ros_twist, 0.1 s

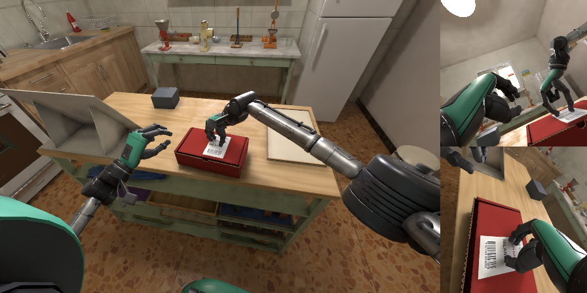R 552 189 909, 1 1 -100, 50 87 1, 30, tips 15 25 124, 24 69 125, 6 69 125, -10 40 66, -22 39 60. L 441 314 986, 87 -34 -36, -37 1 -93, 14, tips 15 -33 124, 24 -62 125, 7 -61 125, -10 -40 66, -21 -39 60. Base. Head 18 40. Camera 117 25 1338, 67 23 -70, 30 -95 -3

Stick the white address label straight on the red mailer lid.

right_twist: {linear: {x: -0.033, y: 0.003, z: 0.000}, angular: {x: 0.00, y: 0.00, z: 0.00}}
right_gripper: {position: 0.032}
right_thumb: {thumb_x: 0.000, thumb_y: 0.000, thumb_z: 0.000}
right_index: {index_x: 0.000, index_y: 0.000, index_z: 0.000}
right_middle: {middle_x: 0.000, middle_y: 0.000, middle_z: 0.000}
right_ring: {ring_x: 0.000, ring_y: 0.000, ring_z: 0.000}
right_little: {little_x: 0.000, little_y: 0.000, little_z: 0.000}
left_twist: {linear: {x: 0.000, y: 0.000, z: 0.000}, angular: {x: 0.00, y: 0.00, z: 0.00}}
left_gripper: {position: 0.013}
left_thumb: {thumb_x: 0.000, thumb_y: 0.000, thumb_z: 0.000}
left_index: {index_x: 0.000, index_y: 0.000, index_z: 0.000}
left_middle: {middle_x: 0.000, middle_y: 0.000, middle_z: 0.000}
left_ring: {ring_x: 0.000, ring_y: 0.000, ring_z: 0.000}
left_little: {little_x: 0.000, little_y: 0.000, little_z: 0.000}
cmd_vel: {linear: {x: 0.000, y: 0.000}, angular: {z: 0.00}}
head: {pan: 0.00, tilt: 0.00}
